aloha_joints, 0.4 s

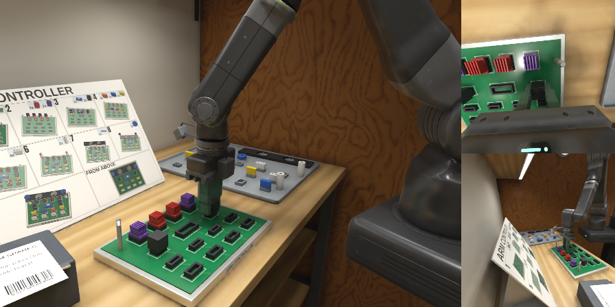R joints -45 47 101 0 32 26, 408 259 42, 0 0 -100, 33 -94 0, 25. Torso joints 486. Base. Camera -105 638 375, 73 -61 -32, -63 -78 4
[-0.792, 0.812, 1.770, -0.005, 0.554, 0.462, 0.23, 0.486, 0.000, 0.000, 0.000]

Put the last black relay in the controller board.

[-0.791, 0.808, 1.770, -0.005, 0.560, 0.461, 0.34, 0.486, 0.000, 0.000, 0.000]
